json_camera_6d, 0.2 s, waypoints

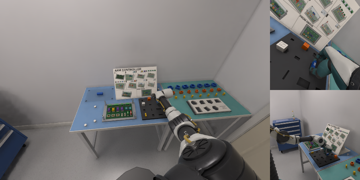R 208 108 974, -1 76 65, -10 -65 75, 12, tips 15 27 124, 15 64 125, 7 45 63, -10 41 57, -22 41 51. Base. Head -36 40. Camera 761, 1 -76 -65
{"arm": {"position": [0.208, 0.108, 0.974], "rotation": [-0.994, 0.060, -0.086, -0.104, -0.650, 0.753], "gripper": 0.012, "thumb": [0.015, 0.027, 0.124], "index": [0.015, 0.064, 0.125], "middle": [0.007, 0.045, 0.063], "ring": [-0.010, 0.041, 0.057], "little": [-0.022, 0.041, 0.051]}, "base": [0.000, 0.000, 0.000], "head": [-0.627, 0.697]}

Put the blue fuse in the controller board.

{"arm": {"position": [0.203, 0.093, 0.961], "rotation": [-0.995, 0.067, -0.080, -0.105, -0.649, 0.754], "gripper": 0.000, "thumb": [0.018, 0.052, 0.115], "index": [0.019, 0.040, 0.116], "middle": [0.007, 0.045, 0.063], "ring": [-0.010, 0.043, 0.056], "little": [-0.022, 0.042, 0.050]}, "base": [0.000, 0.000, 0.000], "head": [-0.626, 0.697]}
